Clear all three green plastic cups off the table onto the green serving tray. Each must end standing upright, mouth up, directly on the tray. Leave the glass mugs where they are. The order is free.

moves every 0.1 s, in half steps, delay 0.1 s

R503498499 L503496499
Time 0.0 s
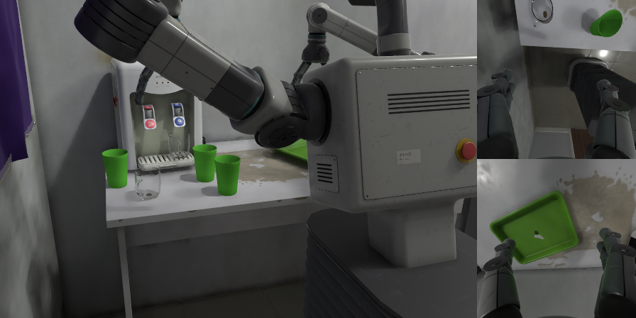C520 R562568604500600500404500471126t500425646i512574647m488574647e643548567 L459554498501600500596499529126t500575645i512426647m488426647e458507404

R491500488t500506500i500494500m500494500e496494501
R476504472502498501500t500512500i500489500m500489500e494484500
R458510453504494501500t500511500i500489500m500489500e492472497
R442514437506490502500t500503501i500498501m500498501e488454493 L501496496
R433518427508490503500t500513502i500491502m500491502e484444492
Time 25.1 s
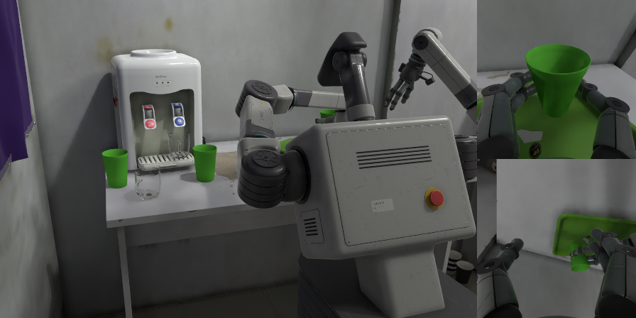C520 R643583628476594522433500426105t500438646i512561647m488561647e699593557 L588613648499524597600500501058t500538645i512462646m488464646e512568544

L499534497
L497520497
L499512496
L499506496
hold
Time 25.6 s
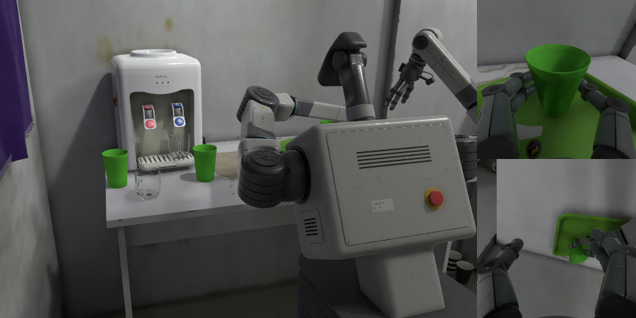C520 R643583627476594522433500426105t500438646i512561647m488561647e699593557 L588618648499523597600500501058t500538645i512462646m488464646e513570545

hold
Lt500491498i500508499m500506499
Lt500501500i500500501m500500501
Li500499500m500499500
Lt500501500i500498500m500498500
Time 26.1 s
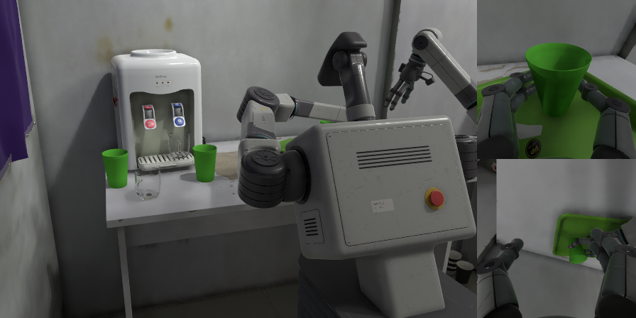C520 R643584628476594522433500426105t500438646i512561647m488561647e698593557 L588620648499524597600500501061t500540645i512461647m488463647e513571545

Lt500502500i500498500m500498500
Lt500503500i500497500m500497500
Lt500508500i500492500m500491500
Lt500512500i500487500m500486500
Lt500516500i500484500m500483500
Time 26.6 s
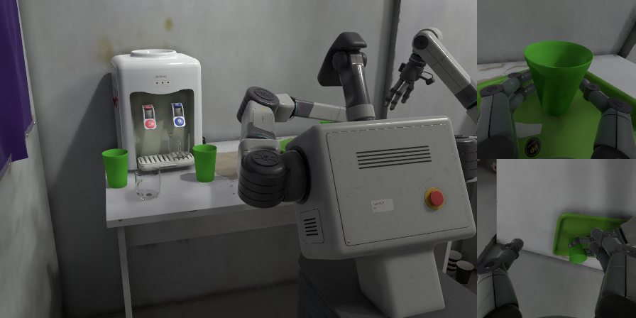C520 R643583628476594522433500426105t500438646i512561647m488561647e699593557 L588619648499524597600500501072t500545645i512455647m488456647e513571545

Lt500514500i500486500m500485500
hold
hold
hold
hold
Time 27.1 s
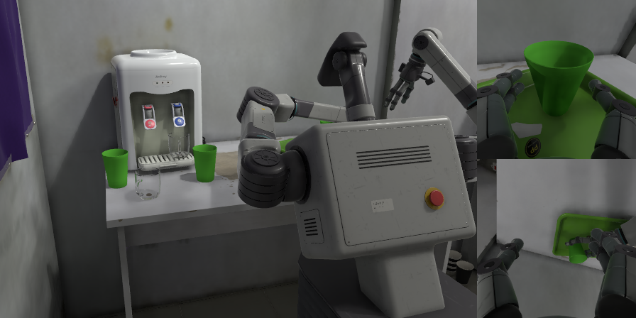C520 R643583628476594522433500426105t500438646i512561647m488561647e699593557 L588619648499524597600500501104t500561645i512439647m488439647e513571545

hold
hold
L499482497
L497454497e501482496
L490424492498498499500e493464489
L481406482494494500500
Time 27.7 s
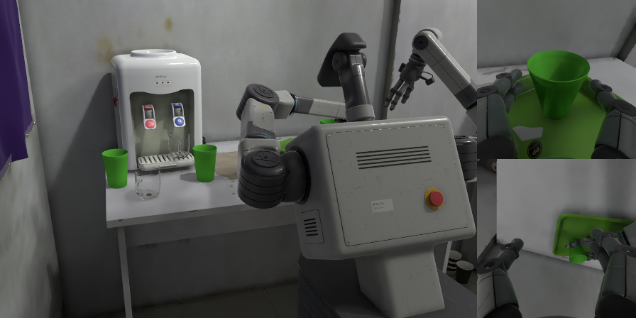C520 R643584628476595522433500426105t500438646i512561647m488561647e698593557 L588612647499525597600500501105t500561645i512439647m488439647e512566543

L462404469489490500500
L441428451484488498500
L425450443482486498500
L418470434480484497500
L416482427478484496500
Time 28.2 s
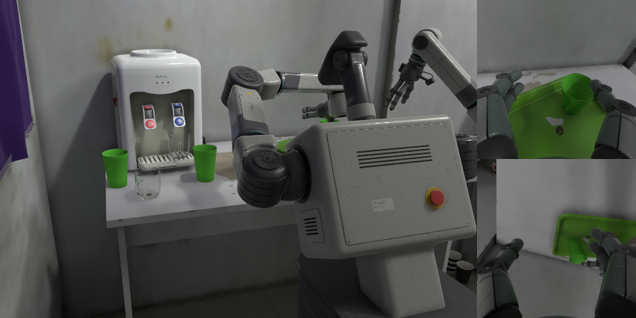C520 R642583628476594522433500426105t500438646i512561647m488561647e699592557 L573596636489537592599500512105t500561645i512439647m488439647e498555537

L413486424478482496500
L412490426476480496500
L412494432474480495500e441488470
L411494434475480493500
L409490433475478493500
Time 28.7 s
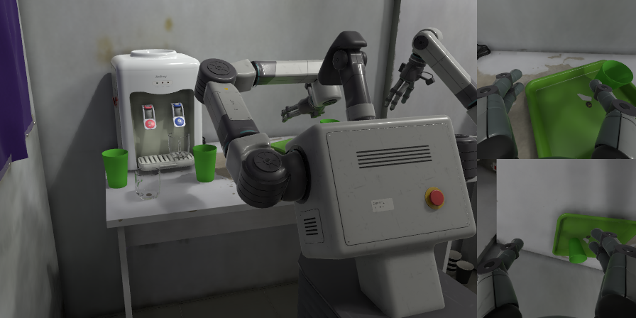C520 R643583628476594522433500426105t500438646i512561647m488561647e699593557 L550594618477556580596499528105t500561645i512439647m488439647e480550529

L412488432473478492500
L411488429474478490500
L411492429474478489500
L408494431474478489500
L408494431474478489500
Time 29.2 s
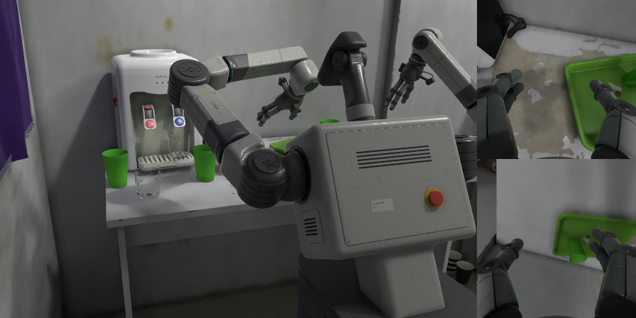C520 R643583628475594522433500426105t500438646i512561647m488561647e699593557 L525593598470575558589499546105t500561645i512439647m488439647e463551518

L411490434477478487500e445512452
L410488431478478486500e444514448
L412488432478480486500e447520447
L412488432479480486500e448524445
L412492432479480486500e450528444
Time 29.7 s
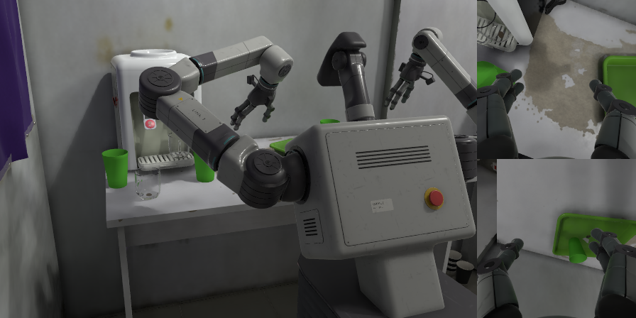C520 R643583628476595522433500426105t500438646i512561647m488561647e698593557 L502591581472588538579499561105t500561645i512439647m488439647e448555503

L414490431483482488500
L413498428483484488500
L415508435485486488500
L421518442487488489500
L435526451490490492500
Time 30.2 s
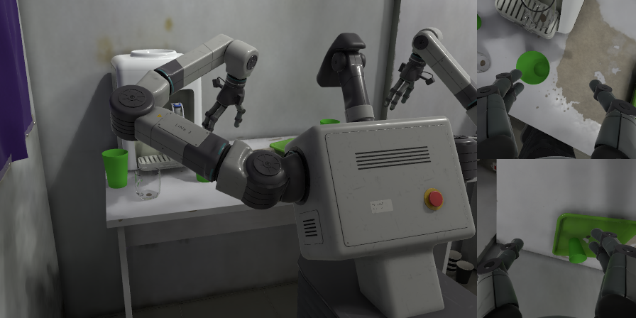C520 R643583628476594522433500426105t500438646i512561647m488561647e699593557 L481593564478595523570499571105t500561645i512439647m488439647e435564485

L452532461492492493500e478530456
L471528475495494496500
L488514487
hold
hold
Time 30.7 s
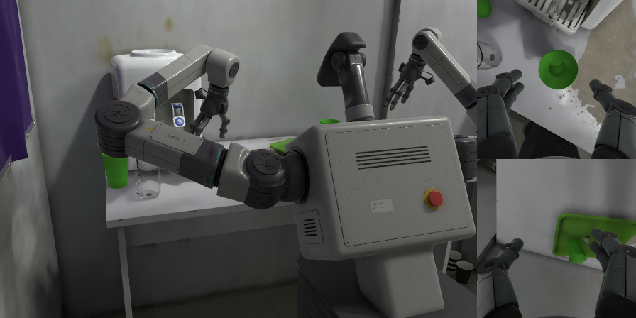C520 R642583627476594522433500426105t500438646i512561647m488561647e699593557 L476598560479596520568500573105t500561645i512439647m488439647e432569478

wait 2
L501496498
hold
L500496500
hold
L501496498
hold
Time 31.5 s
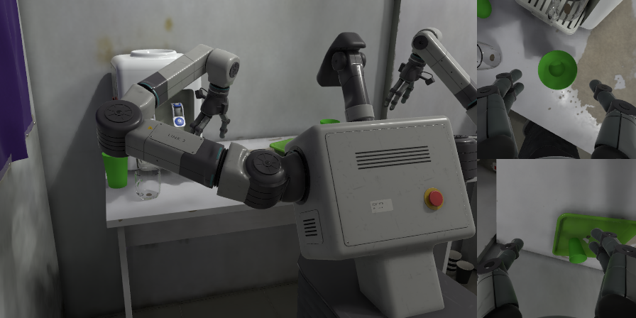C520 R642583628476594522433500426105t500438646i512561647m488561647e699593557 L476598560479596520568500573105t500561645i512439647m488439647e432568478

L501500498
L495514502
L489532507
L486548510
L486554510
L489546507
